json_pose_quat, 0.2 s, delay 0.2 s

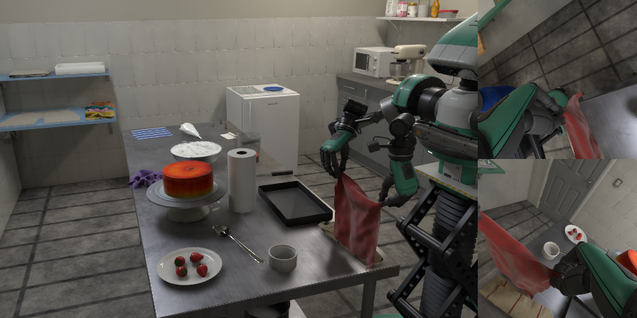R 449 -48 1095, -4 18 -98, 98 20 0, 0, tips 15 39 125, 20 52 126, 4 51 127, -13 47 122, -28 49 109. L 441 167 1094, 7 -57 -82, 18 -80 57, 0, tips 16 -42 125, 22 -51 126, 3 -48 125, -13 -47 121, -27 -49 109. Base. Camera 1152 1011 1594, -31 -89 -34, -94 33 -1
{"right": {"position": [0.449, -0.048, 1.095], "rotation": [0.070, -0.629, -0.772, -0.057], "gripper": 0.000, "thumb": [0.015, 0.039, 0.125], "index": [0.020, 0.052, 0.126], "middle": [0.004, 0.051, 0.127], "ring": [-0.013, 0.047, 0.122], "little": [-0.028, 0.049, 0.109]}, "left": {"position": [0.441, 0.167, 1.094], "rotation": [0.301, 0.949, 0.098, 0.006], "gripper": 0.000, "thumb": [0.016, -0.042, 0.125], "index": [0.022, -0.051, 0.126], "middle": [0.003, -0.048, 0.125], "ring": [-0.013, -0.047, 0.121], "little": [-0.027, -0.049, 0.109]}, "base": [0.000, 0.000, 0.000]}

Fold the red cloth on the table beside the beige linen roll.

{"right": {"position": [0.457, -0.050, 1.084], "rotation": [0.067, -0.625, -0.775, -0.059], "thumb": [0.017, 0.058, 0.117], "index": [0.019, 0.039, 0.121], "middle": [0.005, 0.042, 0.122]}, "left": {"position": [0.444, 0.164, 1.081], "rotation": [0.301, 0.948, 0.100, 0.008], "thumb": [0.017, -0.060, 0.118], "index": [0.020, -0.038, 0.120], "middle": [0.004, -0.043, 0.123], "ring": [-0.013, -0.048, 0.121]}}
